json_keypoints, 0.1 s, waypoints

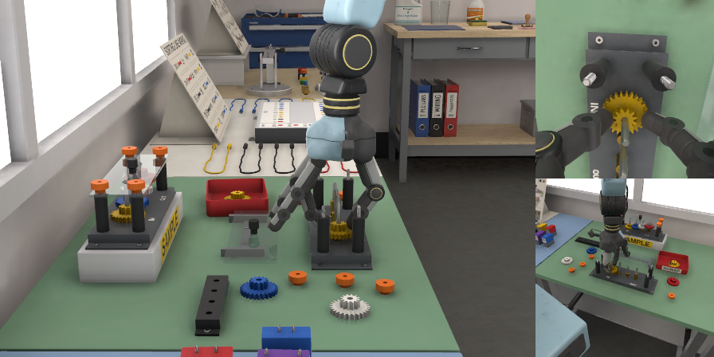R 539 137 57, 1 2 -100, 96 27 1, 30, tips 0 -25 176, 30 106 172, 0 29 179, -30 106 171. Base. Camera 284 1317 462, 29 -92 -27, -95 -30 -1
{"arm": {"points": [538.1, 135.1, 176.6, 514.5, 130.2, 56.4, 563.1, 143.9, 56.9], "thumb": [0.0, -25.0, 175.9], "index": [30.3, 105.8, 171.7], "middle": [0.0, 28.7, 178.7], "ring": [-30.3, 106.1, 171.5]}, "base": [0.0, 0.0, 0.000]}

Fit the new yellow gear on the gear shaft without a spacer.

{"arm": {"points": [537.8, 135.6, 172.8, 521.2, 132.2, 52.6, 555.7, 141.7, 52.9], "thumb": [0.0, -17.3, 173.5], "index": [30.3, 107.1, 171.1], "middle": [0.0, 13.2, 173.7], "ring": [-30.3, 106.0, 171.6]}, "base": [0.2, 0.0, 0.000]}
